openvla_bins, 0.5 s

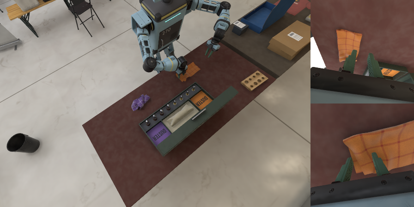R 260 -279 1476, 12 43 90, 79 -59 17, 48. L 491 -452 1373, -19 61 77, 60 69 -40, 28. Base. Camera 2036, -9 -45 -89

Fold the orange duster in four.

130 129 134 128 127 129 111 128 128 128 128 128 128 65 128 128 128
